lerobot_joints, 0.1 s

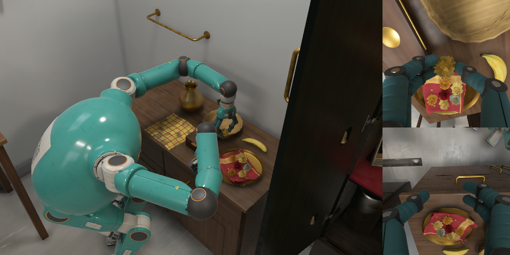R joints 127 73 -73 128 103 -90 -45, 423 -139 137, 0 0 -100, -63 78 0, 52, tips 0 -35 145, 12 34 146, -12 34 147. L joints 116 61 -65 98 -89 96 75, 560 146 106, 0 0 -100, 98 22 0, 25, tips 0 21 146, 12 -20 146, -12 -22 147. Torso joints 221. Base. Camera 270 -1040 1213, 8 74 -67, 99 -12 -1
{"right_j1.pos": 127.0, "right_j2.pos": 72.6, "right_j3.pos": -73.4, "right_j4.pos": 128.0, "right_j5.pos": 102.8, "right_j6.pos": -89.6, "right_j7.pos": -44.5, "right_grip.pos": 41, "right_thumb_x.pos": 0.0, "right_thumb_y.pos": -35.0, "right_thumb_z.pos": 145.3, "right_index_x.pos": 11.5, "right_index_y.pos": 33.8, "right_index_z.pos": 146.4, "right_middle_x.pos": -11.5, "right_middle_y.pos": 34.0, "right_middle_z.pos": 146.8, "left_j1.pos": 115.5, "left_j2.pos": 61.4, "left_j3.pos": -64.9, "left_j4.pos": 97.7, "left_j5.pos": -88.6, "left_j6.pos": 96.3, "left_j7.pos": 75.4, "left_grip.pos": 20, "left_thumb_x.pos": 0.0, "left_thumb_y.pos": 21.3, "left_thumb_z.pos": 145.8, "left_index_x.pos": 11.5, "left_index_y.pos": -19.9, "left_index_z.pos": 146.0, "left_middle_x.pos": -11.5, "left_middle_y.pos": -22.0, "left_middle_z.pos": 146.6, "t1.pos": 220.7, "forward.pos": 0.0, "left.pos": 0.0, "turn_left.pos": 0.0}

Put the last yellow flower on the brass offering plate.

{"right_j1.pos": 127.0, "right_j2.pos": 72.6, "right_j3.pos": -73.4, "right_j4.pos": 128.0, "right_j5.pos": 102.9, "right_j6.pos": -89.6, "right_j7.pos": -44.5, "right_grip.pos": 41, "right_thumb_x.pos": 0.0, "right_thumb_y.pos": -35.1, "right_thumb_z.pos": 145.3, "right_index_x.pos": 11.5, "right_index_y.pos": 34.1, "right_index_z.pos": 146.4, "right_middle_x.pos": -11.5, "right_middle_y.pos": 34.9, "right_middle_z.pos": 146.1, "left_j1.pos": 116.7, "left_j2.pos": 54.7, "left_j3.pos": -65.8, "left_j4.pos": 95.8, "left_j5.pos": -89.9, "left_j6.pos": 96.2, "left_j7.pos": 80.6, "left_grip.pos": 8, "left_thumb_x.pos": 0.0, "left_thumb_y.pos": 16.7, "left_thumb_z.pos": 143.9, "left_index_x.pos": 11.5, "left_index_y.pos": -17.5, "left_index_z.pos": 145.3, "left_middle_x.pos": -11.5, "left_middle_y.pos": -17.8, "left_middle_z.pos": 145.5, "t1.pos": 220.6, "forward.pos": -0.1, "left.pos": 0.1, "turn_left.pos": 0.0}
